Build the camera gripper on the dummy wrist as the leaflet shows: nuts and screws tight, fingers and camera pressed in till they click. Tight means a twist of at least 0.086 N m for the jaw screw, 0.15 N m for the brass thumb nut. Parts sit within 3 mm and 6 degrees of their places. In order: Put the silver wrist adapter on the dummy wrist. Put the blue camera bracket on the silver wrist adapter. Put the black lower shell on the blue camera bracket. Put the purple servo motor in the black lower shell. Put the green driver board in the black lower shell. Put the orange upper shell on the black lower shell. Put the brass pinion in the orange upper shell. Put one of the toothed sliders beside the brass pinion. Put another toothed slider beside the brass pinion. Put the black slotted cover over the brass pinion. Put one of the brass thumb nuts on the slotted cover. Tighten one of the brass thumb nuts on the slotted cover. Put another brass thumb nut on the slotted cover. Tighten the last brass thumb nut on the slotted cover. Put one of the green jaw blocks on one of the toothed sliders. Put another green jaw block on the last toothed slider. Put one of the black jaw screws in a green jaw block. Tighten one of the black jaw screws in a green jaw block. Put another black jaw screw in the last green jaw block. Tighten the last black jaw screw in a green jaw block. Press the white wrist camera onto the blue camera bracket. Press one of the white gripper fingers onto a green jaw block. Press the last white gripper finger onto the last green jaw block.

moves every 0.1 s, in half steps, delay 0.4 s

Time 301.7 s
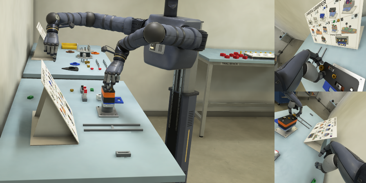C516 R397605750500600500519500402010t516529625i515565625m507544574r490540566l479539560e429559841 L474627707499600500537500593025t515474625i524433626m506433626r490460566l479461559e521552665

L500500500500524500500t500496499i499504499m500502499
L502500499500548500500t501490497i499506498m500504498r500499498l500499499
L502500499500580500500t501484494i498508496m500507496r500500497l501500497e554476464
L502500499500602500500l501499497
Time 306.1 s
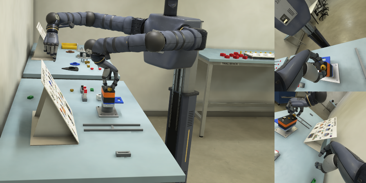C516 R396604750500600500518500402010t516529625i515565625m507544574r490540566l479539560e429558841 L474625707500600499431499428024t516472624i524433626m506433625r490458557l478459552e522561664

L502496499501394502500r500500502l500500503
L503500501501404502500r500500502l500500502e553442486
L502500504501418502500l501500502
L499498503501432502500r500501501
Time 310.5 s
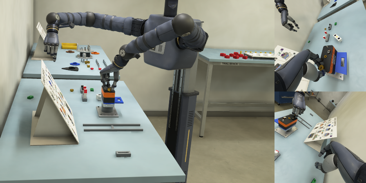C516 R397604750500600500519500402010t516529625i515565625m507544574r490540566l479539560e429558841 L475627707500600499575499434014t517468624i524440625m506439625r490459557l479459552e550540652

L497500497501610497500t498484495r500498499e421540534
L497500499501614497500
L496500500499616498500e408508555
L496500500499612498500
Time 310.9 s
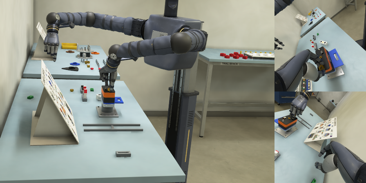C516 R397604750500600500519500402010t516529625i515565625m507544574r490540566l479539560e429559841 L475627707499600499527499404014t517468624i524440625m506439625r490458556l478458551e548558649

L496500502499604498500e423490559
L496500502499588498500
L496500502499570498500e458488540
L499500503497550499500
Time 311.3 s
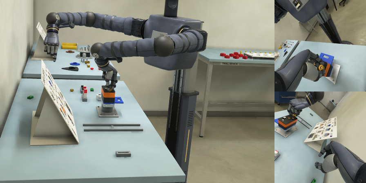C516 R397605750500600500519500402010t516529625i515565625m507544574r490540566l479539560e429559841 L475627706499600500447499415013t516468624i524440625m506439626r490457556l478458551e531564657

L497500503497534499500
L497500503499520498500
hold
hold
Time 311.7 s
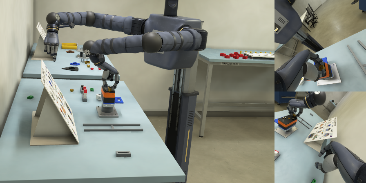C516 R397604750500600500519500402010t516529625i515565625m507544574r490540566l479539560e429558841 L474627706499600500409500459014t516468624i524440625m506439626r490457556l478458551e519562667

Lt498487496i499507498m500507497
Lt499495499i500503499m500503499
Lt500501500i500499500m500499500
L499500503498498501500t500502500i500498500m500498500
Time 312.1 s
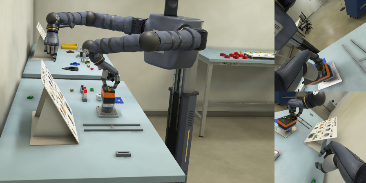C516 R397604750500600500519500402010t516529625i515565625m507544574r490540566l479539560e429558841 L474627706500600500404500471014t516468624i524440625m506439626r490457556l478458551e516562669

L499498503498494501500t500503500i499497500m500497500
L501494502500486500500t500504500i499496500m500496500
Re499500498 L500492500500466500500t500503500m500497500e515496485
L502490499500444500500t500501500e528496473
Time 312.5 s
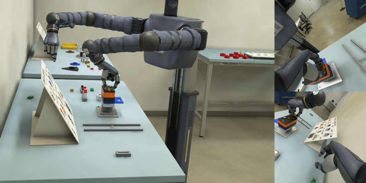C516 R397604750500600500519500402010t516529625i515565625m507544574r490540566l479539560e429558841 L474627707500600500404500471016t516469624i524439626m506437626r490457556l478458551e516562669

L501490497501418502500i500498500r500502502l500501502e548500455
Re499498498 L501492497501398502500r500501504l500501503e567498443
L504496498502388499500t499500500i500499500r500502507l501503504e581498439
Re499508498 L504498498503384501500l501502505e588494441
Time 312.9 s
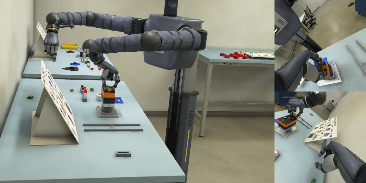C516 R397605750500600500518500402010t516529625i515565625m507544574r490540566l479539560e429558841 L474626707500600499411499454024t516473624i523434626m506433626r490457556l478458551e518561668

L502500499501384502500t499501500r500500504l500500503
L502500499501386502500r500500502l500500503e589474458
L503498501503396501500r500500502l500500503e570454475
Re500500500 L503498501503406501500l500500502
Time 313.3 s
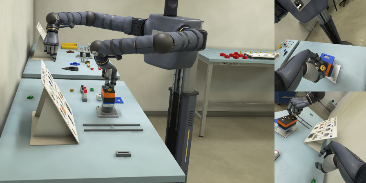C516 R397604750500600500519500402010t516529625i515565625m507544574r490540566l479539560e429558841 L474625707500600499466499406025t515473624i523433626m506433626r490459561l478460554e530561657

L501498502501418502500r500500502l501500502
L499498503499430503500r500501501
L502500504501442502500r500501501e489410531
L501498502503452501500e487428530
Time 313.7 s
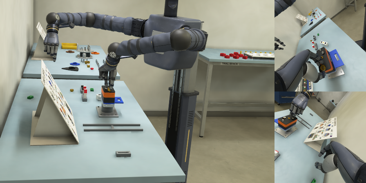C516 R397605750500600500519500402010t516529625i515565625m507544574r490540566l479539560e429559841 L475625706501600499544499410025t515473624i523433626m506433626r490459564l478461558e548555649

L503500501502456499500e496474511
L503502501499452498500
L502500499500448500500
L499500498501436502500
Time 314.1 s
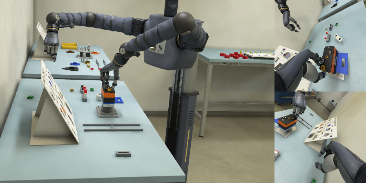C516 R397605750500600500519500402010t516529625i515565625m507544574r490540566l479539560e429559841 L475625707500600499581500442025t515473624i523433626m506433626r490460566l479461560e550538652

L497500499500418500500e478548494
L496498502498402501500
L497498503498392501500e418522533
L499500503498392501500
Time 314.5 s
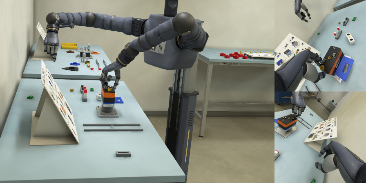C516 R397605750500600500519500402010t516529625i515565625m507544574r490540566l479539560e429559841 L475625707501600500597499474025t515473624i523433626m506433626r490460566l479461560e550538652

L499502503498398501500e410516549
L501506502500410500500
L501510502499428498500e438518544
L500512500499448498500
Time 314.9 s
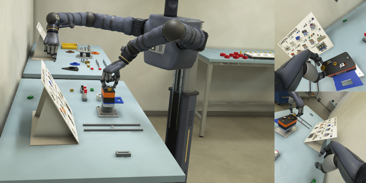C516 R397605750500600500519500402010t516529625i515565625m507544574r490540566l479539560e429559841 L475625707500600500589500545025t515473624i523433626m506433626r490460566l479461560e541546653

L500510500499466498500
L502506499499480498500
hold
hold
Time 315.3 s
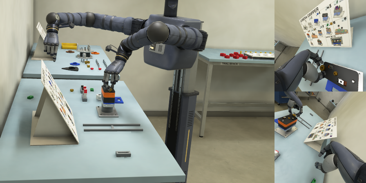C516 R397605750500600500519500402010t516529625i515565625m507544574r490540566l479539560e429559841 L474626707499600500548500588025t515473624i523433626m506433626r490460566l479461560e525550662

Lt500498500i500504499m501503499
L500502500t500495500i500506499m501506499
Li500506500
L500500500500504500500t500496500m500505500
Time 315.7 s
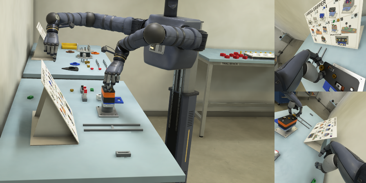C516 R397605750500600500519500402010t516529625i515565625m507544574r490540566l479539560e429559841 L474627707500600500537500593025t515473624i523433626m506433626r490460566l479461560e522553665

L501500502500524500500t500499500i500499500m499500500
L503500501500550500500t501493498i500502499m499503499r500500499l500500499
L502500499500578500500t501487496i499505498m500506497r500500497l500500497e556476459
L502500499500602500500t501489497m500505498
L502498499500612500500t500490497m500505498r500500497e596476444
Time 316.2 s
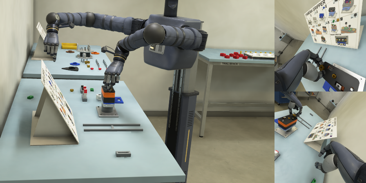C516 R397605750500600500519500402010t516529625i515565625m507544574r490540566l479539560e429559841 L474627707500600500538500593017t515470625i524438626m507438625r490460566l479461560e522553665

L502498499502614499500t500488496i499506498m500506498r500500497l501499497e597474452
L500500500502610499500t500487495i499507497m500507497e580470468
L500500500503602501500t500486495i499508497r500500497
L502498499503584501500r500500497l500500498e527462502
